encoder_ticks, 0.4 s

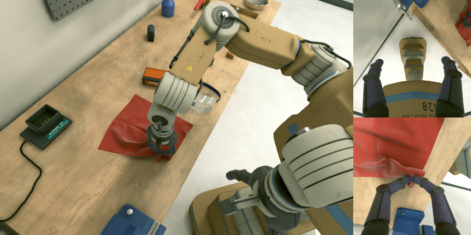R joints 109 25 -117 86 -72 17 1, 449 -255 58, 1 0 -100, -85 53 -1, 0, tips 0 -10 144, 0 6 144. L joints 147 -14 -117 75 -63 62 -89, 347 5 277, 0 0 -100, 0 -100 0, 126, tips 0 75 146, 0 -74 147. Torso joints 507. Camera 536 38 709, -22 -52 -82, -96 27 9
3288,2335,718,3021,1228,2242,2059,0,0,-10,144,0,6,144,3720,1890,719,2901,1330,2759,1035,126,0,75,146,0,-74,147,507

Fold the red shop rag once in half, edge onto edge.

3327,2420,707,3130,1224,2234,2268,0,0,-1,141,0,-4,139,3721,1889,718,2900,1330,2760,1034,126,0,75,146,0,-74,147,507
